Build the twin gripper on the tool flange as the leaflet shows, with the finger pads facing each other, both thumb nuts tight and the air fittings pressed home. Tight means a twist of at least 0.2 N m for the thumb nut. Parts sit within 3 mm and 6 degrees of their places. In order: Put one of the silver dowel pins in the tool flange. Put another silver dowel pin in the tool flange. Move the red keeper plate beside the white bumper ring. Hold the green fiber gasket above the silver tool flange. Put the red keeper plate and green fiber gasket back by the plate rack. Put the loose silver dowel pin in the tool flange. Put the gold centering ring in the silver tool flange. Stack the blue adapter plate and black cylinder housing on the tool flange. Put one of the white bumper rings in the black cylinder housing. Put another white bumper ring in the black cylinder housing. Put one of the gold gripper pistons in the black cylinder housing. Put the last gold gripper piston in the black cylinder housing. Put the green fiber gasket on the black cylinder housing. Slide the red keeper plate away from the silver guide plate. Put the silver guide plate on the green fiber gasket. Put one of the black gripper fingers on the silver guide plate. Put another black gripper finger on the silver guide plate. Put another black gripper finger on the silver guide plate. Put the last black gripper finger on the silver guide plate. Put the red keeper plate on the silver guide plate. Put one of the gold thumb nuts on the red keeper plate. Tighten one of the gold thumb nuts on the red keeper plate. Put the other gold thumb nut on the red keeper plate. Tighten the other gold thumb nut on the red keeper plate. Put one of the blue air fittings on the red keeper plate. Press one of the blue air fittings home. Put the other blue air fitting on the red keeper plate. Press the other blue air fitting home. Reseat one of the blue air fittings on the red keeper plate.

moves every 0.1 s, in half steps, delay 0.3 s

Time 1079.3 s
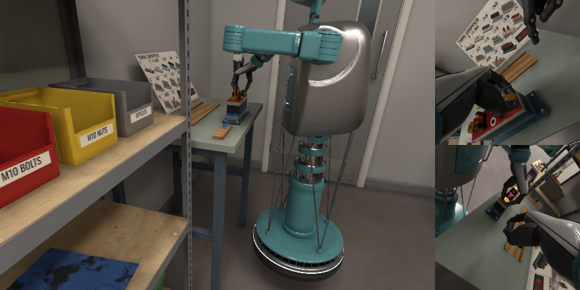C522 R531547630502599511471512405000t532578595i529610621m506540564e594500685 L533558581500600500597500476017t518469624i525438625m507436625e519501514

L500498500500516500500
hold
hold
L500500500500512500500
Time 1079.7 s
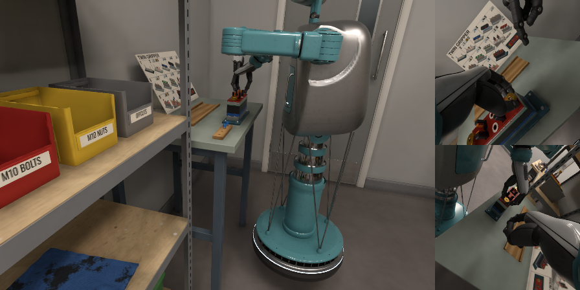C522 R531547630502599511471512405000t532578595i529610621m506540564e594500685 L533558581499600499591500459017t518469624i525439625m507436625e518503509

L500500500500522500500t497468485
L499498498499526498500
L499498498499528498500
L499500498500528500500
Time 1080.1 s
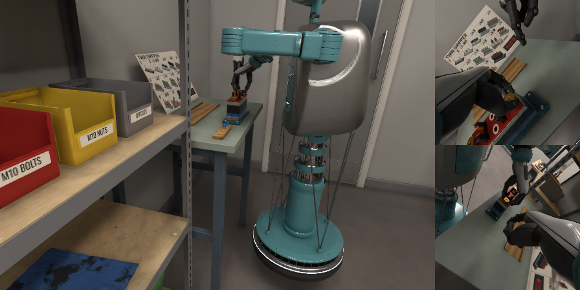C522 R531547630502599511471512405000t532578595i529610621m506540564e595500685 L533558581499600500588500453017t518469624i525439625m507436625e518503507

L499500498502524499500
L500498500500516500500
hold
hold
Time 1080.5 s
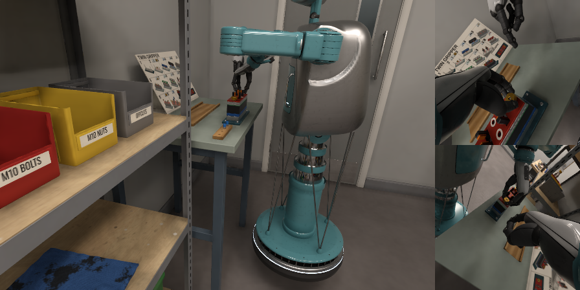C522 R531547630502599511471512405000t532578595i529610621m506540564e595500685 L533558581500600500576500435017t517469624i525439625m507436625e516503501

Lt498475490i497511496m499513494
Lt498491498i499504499m500505499
Lt500501500i500499500m500499500
Lt500501500
L499500498t500501500i500498500m500498500
Lt500501500i500498500m500498500
Lt499505500i500494500m500494500
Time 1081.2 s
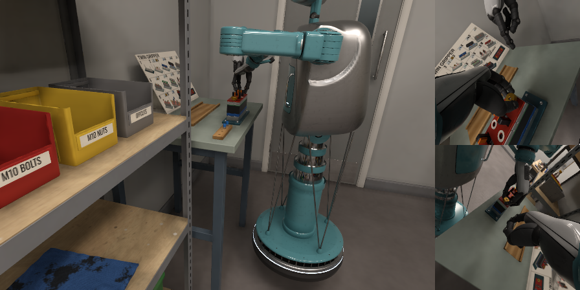C522 R531547630502599511471512405000t532578595i529610621m506540564e595500685 L533558581499600499574500433019t517471624i525438625m507435626e516502500

L500500500t498509500i500490500m500492500
Lt498508500i499492500m500495500
Lt498504500i499496500
hold
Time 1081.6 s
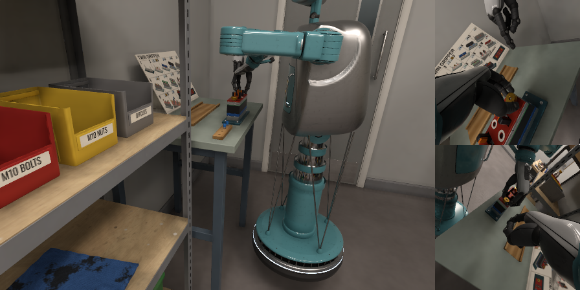C522 R531547630502599511471512405000t532578595i529610621m506540564e595500685 L533558581500600499574500433025t518473624i525435625m507432626e516502500

hold
L500500500500498500500
L500500500500484500500
L500500500500468500500
L501500502500462500500e505498538
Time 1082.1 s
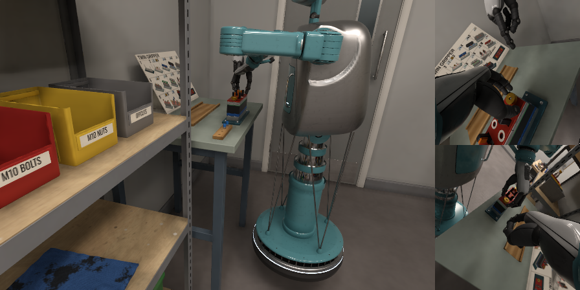C522 R531547630502599511471512405000t532578595i529610621m506540564e594500685 L533558581500600499574500433038t516480624i524427625m507427626e516502500

L501500502500460500500
L500500500500460500500
L500500500500460500500
L500500500500460500500
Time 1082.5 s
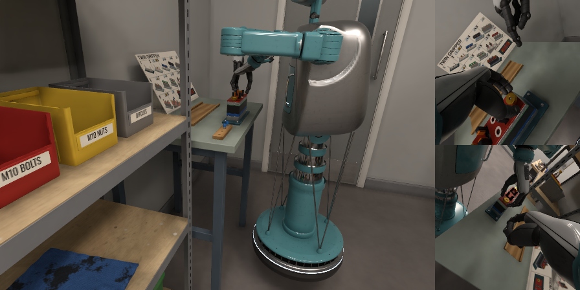C522 R531547630502599511471512405000t532578595i529610621m506540564e594500685 L533558581500600500588500452038t515480624i524427625m507427626e517503507

L500500500500460500500
L500500500499462503500
L500500500499462503500e512504534
L500500500500460500500e513496532
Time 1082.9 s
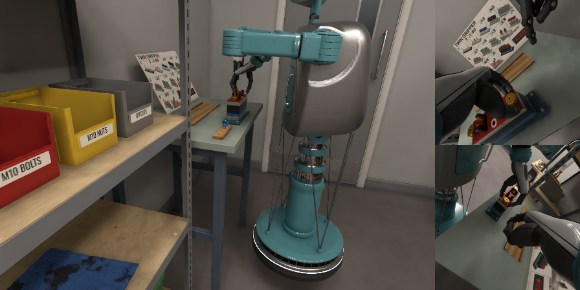C522 R531547630502599511471512405000t532578595i529610621m506540564e594500685 L533558581500600500597500477038t515480624i524427625m507427626e519504513

L500500500500464500500e514484529
L500500500500478500500
hold
hold
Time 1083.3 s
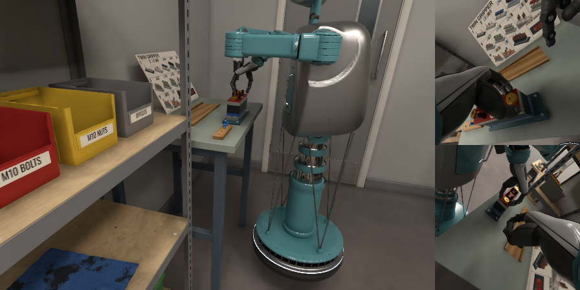C522 R531547630502599511471512405000t532578595i529610621m506540564e594500685 L533558581500600500599500510038t515480624i524427625m507427626e522504522

L500500500
Lt500496500i500503500m500504500
Lt500494500i500505500m500506500
hold
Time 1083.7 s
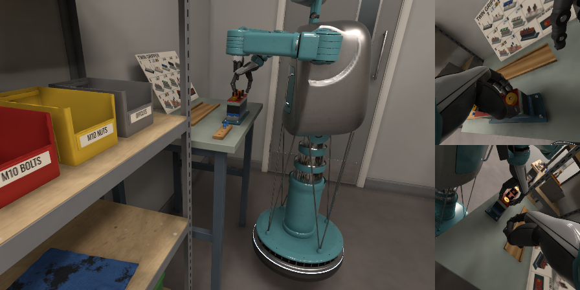C522 R531547630503599511471512405000t532578595i529610621m506540564e594500685 L533558581500600500599500516038t515480624i524427625m507427626e522504522

Lt500495500i500505500m500506500
Lt500496500i500505500m500506500
Lt499496500i500505500m500506500
Lt499496500i500505500m500501499
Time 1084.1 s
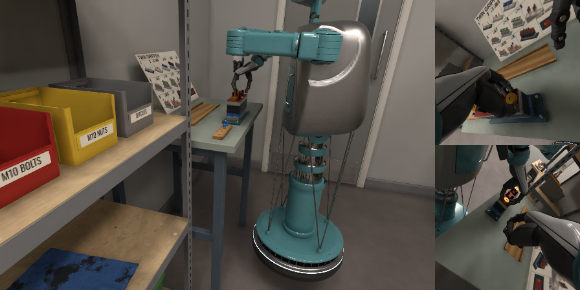C522 R531547630502599511471512405000t532578595i529610621m506540564e594500685 L533558581500600500599500516028t516475624i524432625m507433626e522504522

Lt500501500
Lt501488496i498506498m499508496
Lt502475491i497512496m499515494
hold
Lt502476492i498512496
hold
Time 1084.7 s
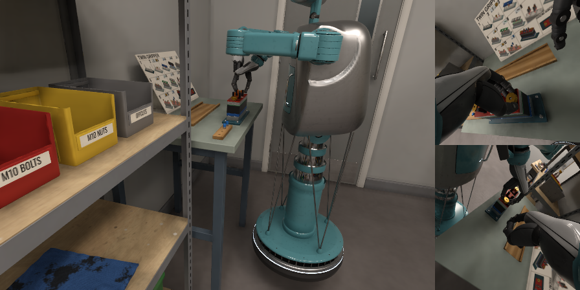C522 R531547630502599511471512405000t532578595i529610621m506540564e594500685 L533558581500600500599500516021t515472624i524437626m507435625e522504522

hold
L500500500500514500500
L500500500500528500500
L500500500500532500500e490484478
L501500502500534500500t501475490i498513495
L501500502500534500500t500471488i498515494m500514494
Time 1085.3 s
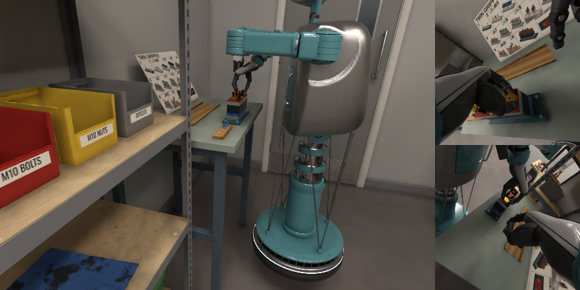C522 R531547630502599511471512405000t532578595i529610621m506540564e594500685 L533558581500600500599500512018t516470624i524437625m506437625e522504522

L501498502500534500500t499468486i498517493m500515493
L501498502500534500500t498467485i498518493m499515493e490506469
L502500504500536500500e491520467
L502500504502536499500t497468485
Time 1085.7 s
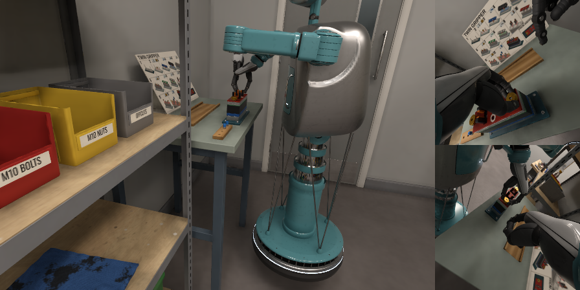C522 R531547630502599511471512405000t532578595i529610621m506540564e594500685 L533558580500600500599500488018t520470624i523436625m506438625e520501516

L501498502502534499500
L499498503500534500500
L499498503500532500500t495470486m502516493
L501498502500520500500
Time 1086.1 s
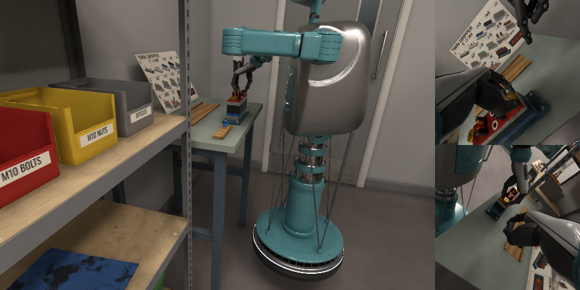C522 R531547630502599511471512405000t532578595i529610621m506540564e595500685 L533558581500600500593500463015t520468623i525437625m504438625e518503509

hold
hold
Lt494469486i496515494
Lt497476491i497511496m500514494
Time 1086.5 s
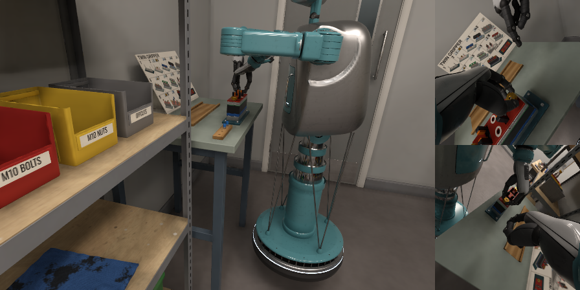C522 R531547630502599511471512405000t532578595i529610621m506540564e594500685 L533558580499600499583500445016t520468624i526438625m505438625e517503504

Lt499491498i499504499m500505498
Lt501500500i501499500m499500500
L499500498t501501500i501498500m500499500
Lt500501500i500498500m500498500
Lt499502500i500498500m500498500
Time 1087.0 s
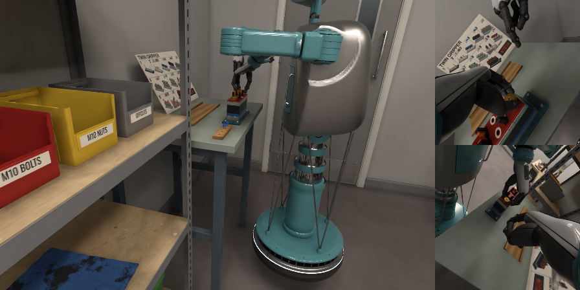C522 R531547630502599511471512405000t532578595i529610621m506540564e594500685 L533558581499600500583500444018t519470624i525438625m506436626e517503504

Lt499505499i500494500m500494499
Lt497510500i499491500m500492499
Lt497507500
Lm501497500
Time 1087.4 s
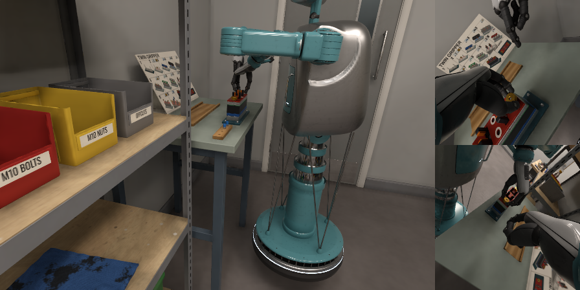C522 R531547630502599511471512405000t532578595i529610621m506540564e594500685 L533558581500600500583500444023t519472624i525435625m506434626e517503504

Lt498501500
hold
hold
hold
L500500500500480500500t499499500i499499500m500501499
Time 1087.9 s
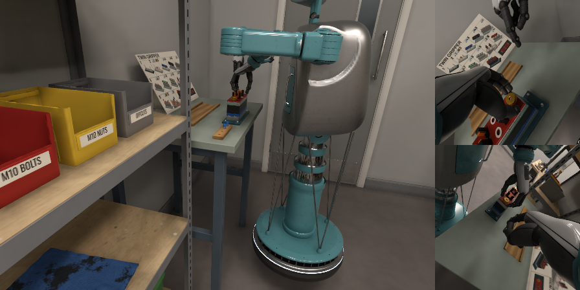C522 R531547630502599511471512405000t532578595i529610621m506540564e594500685 L533558581500600500583500444038t516480624i524427625m507427625e517503504

L500500500500458500500t500493499i499502500m500504499
L501500502500450500500t500499500i500501500m500502500
L501500502500450500500t500495500i500502500m500502500e512506548
L500500500500450500500t501488498i499506499m499506499
L500500500500450500500t500500501i500500501m500501500
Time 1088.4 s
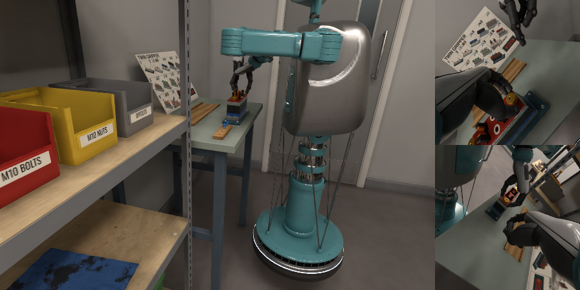C522 R531547630502599511471512405000t532578595i529610621m506540564e594500685 L533558581500600500590500457036t515478624i524427625m507428625e518504508

L501500502500450500500t500504501i500500501m500498501e516502543
L500500500499454503500t500507501m500496501e516484539
L500500500498472501500
L500500500500490500500t500501500
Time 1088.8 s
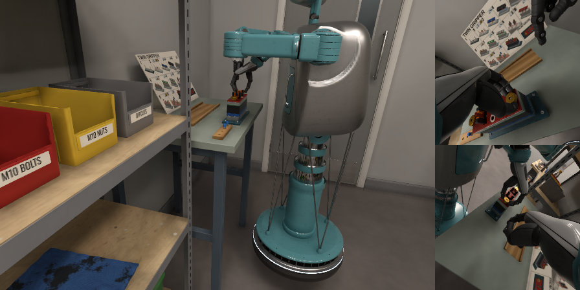C522 R531547630502599511471512405000t532578595i529610621m506540564e594500685 L533558581500600500600500494025t515471623i523431625m506433624e520506517

hold
L500500500t500496500i500504500m500503500
Lt500494500i500506500m500505500
Li500506500m500505500
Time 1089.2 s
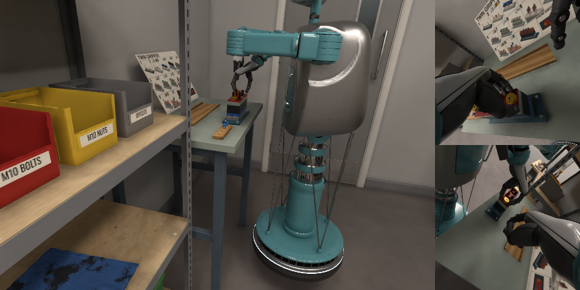C522 R531547630502599511471512405000t532578595i529610621m506540564e594500685 L533558581500600500599500517034t515478624i524429626m506429625e522504523

Lt500495500i500506500m500505500
Lt500496500m500505500
Lt500498500i500501499m500501500
Lt501488496i499508497m500506497
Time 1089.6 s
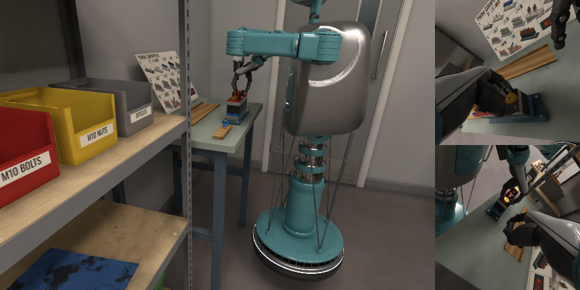C522 R531547630502599511471512405000t532578595i529610621m506540564e594500685 L533558581500600500599500516025t515473624i524434626m506433625e522504523

Lt502475490i498514495m500512494
L500500500500502500500t504466485i497519493m499517492
L500500500500516500500
L500498500500530500500t503468486i497519493
L500498500500538500500e489482472
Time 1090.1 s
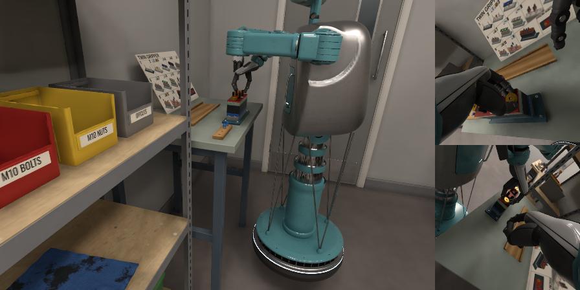C522 R531547630502599511471512405000t532578595i529610621m506540564e594500685 L533558581500600500599500516019t516470624i524436625m506435625e522504523

L500500500500538500500t501468486
L500498500500538500500t499471487i497517494m501513494
L499498498500538500500t498470487m501514494
L499500498500538500500t497469486i497517494e489514463
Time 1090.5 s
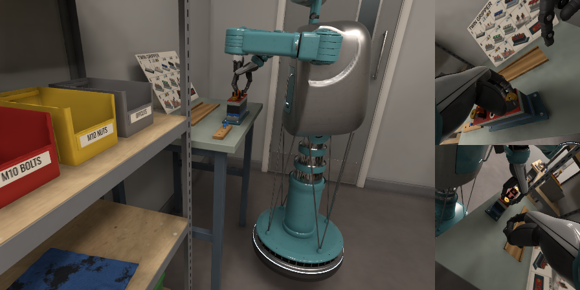C522 R531547630502599511471512405000t532578595i529610621m506540564e594500685 L533558581500600500600500494017t519469624i524438625m505437624e520502517

L500500500499538498500
L500500500499538498500t495469486
L500498500500538500500
L499498498500540500500
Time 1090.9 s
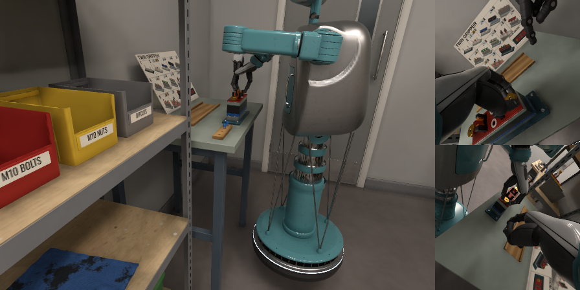C522 R531547630502599511471512405000t532578595i529610621m506540564e595500685 L533558581499600500595501470016t522468624i524438625m506437624e519502512

L499498498502540499500t493469486
L500500500502538499500
L500500500500536500500
L496500495498522501500t492471486i497513494m500516492
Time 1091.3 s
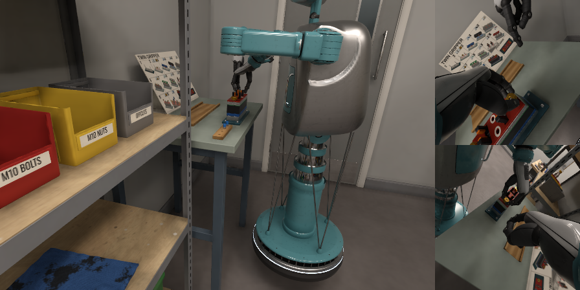C522 R531547630502599511471512405000t532578595i529610621m506540564e595500685 L533558581500600499583500444016t522468624i525438625m506437624e517502504

hold
Lt491472486i497512495m499517492
hold
L493498495t497480492i498509497m499513495
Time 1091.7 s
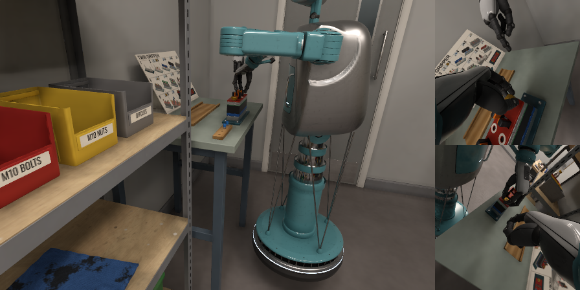C522 R531547630502599511471511405000t532578595i529610621m506540564e595500685 L534558581499600500567500426012t522466623i524442624m506436625e516503498

Lt497493498i500503499m501505499
Lt500501500i501500500m501500500
Lt499502500i500499500m501499500
Lt498502500i500499500m500498500
Lt498502500i499499500m500498500
Lt496506500i500494499m500494499
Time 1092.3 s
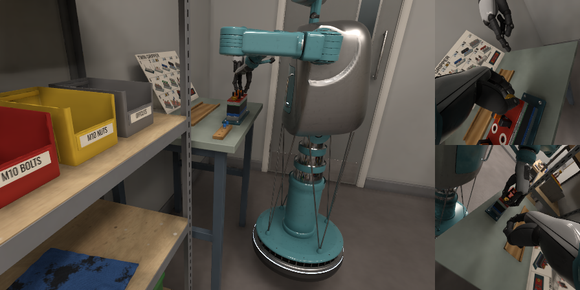C522 R531547630502599511471512405000t532578595i529610621m506540564e594500685 L534558581499600500567500425015t524467623i525440625m506434625e516503498

Lt493508501i500491500m500494500
Lt492509501i499490500m500497500
Lt495505501i499495501
L500500500500496500500
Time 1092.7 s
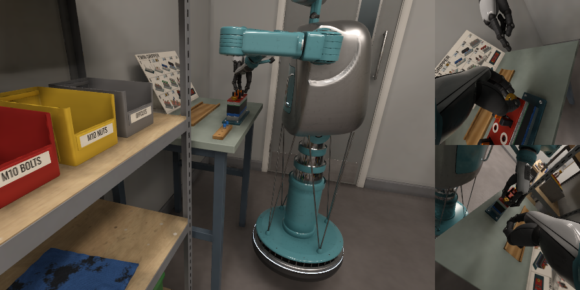C522 R531547630502599511471512405000t532578595i529610621m506540564e594500685 L533558581499600500567500426021t523470623i524437625m507432625e516502497

L500500500500478500500t499499500i500501500
L503500501500458500500i500501500
L501500502500448500500
L501500502500446500500
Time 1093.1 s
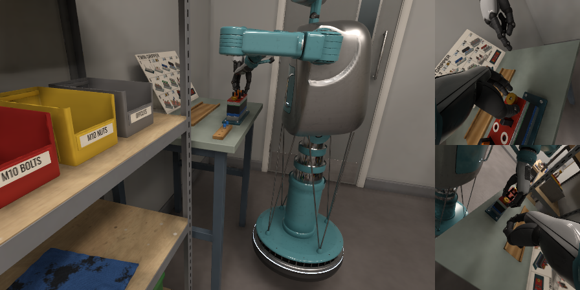C522 R531547630502599511471512405000t532578595i529610621m506540564e594500685 L533558581499600500568500427035t516478624i524428625m507429625e516502497

L500500500500448500500e511504550
L500500500500448500500
L500500500500448500500
L501502502500448500500e516506548
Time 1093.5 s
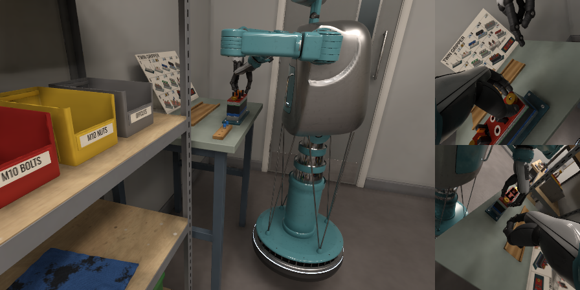C522 R531547630502599511471512405000t532578595i529610621m506540564e594500685 L533558581500600500589500455033t515477624i524429625m507429625e517504507

L501502502498448501500e518488547
L500500500498452501500e515486541
L500498500501470502500
L500500500
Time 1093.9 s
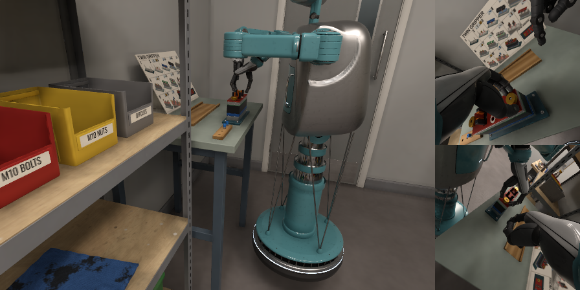C522 R531547630502599511471512405000t532578595i529610621m506540564e594500685 L533558581500600500600500493033t515477624i524429625m507429625e520506517

L499500498500498500500
Lt500498500i500502500m500503500
L500500500t500495500i500504500m500505500
Li500504500m500505500
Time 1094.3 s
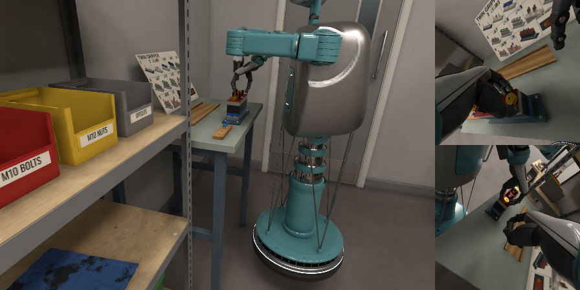C522 R531547630502599511471512405000t532578595i529610621m506540564e594500685 L533558581500600500599500516033t515477624i524429625m507429625e522504523

Lt500496500i500505500m500505500
Lt500496500i500505500m500505500
Lt500496500i500505500m500505500
L500500500500502500500t500495499i500502499m500503499
